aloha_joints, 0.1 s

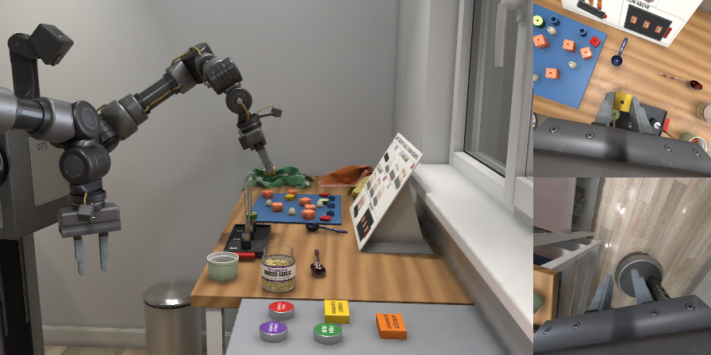R joints 125 41 -115 134 -72 18 45, 400 -268 102, 0 0 -100, -71 -71 0, 32. L joints 133 36 -122 106 -74 7 -6, 583 323 201, 39 14 -91, 33 -95 0, 27. Torso joints 656. Base. Camera 1056 -1172 511, -30 93 -21, 95 31 0
[2.319, 0.625, -2.132, 1.851, -1.284, 0.121, -0.102, 0.25, 2.181, 0.720, -2.000, 2.346, -1.251, 0.316, 0.793, 0.29, 0.656, 0.000, 0.000, 0.000]

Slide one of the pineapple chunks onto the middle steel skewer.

[2.355, 0.529, -2.126, 1.927, -1.239, 0.159, 0.015, 0.21, 2.183, 0.721, -2.000, 2.347, -1.251, 0.317, 0.794, 0.29, 0.655, 0.000, 0.000, 0.000]
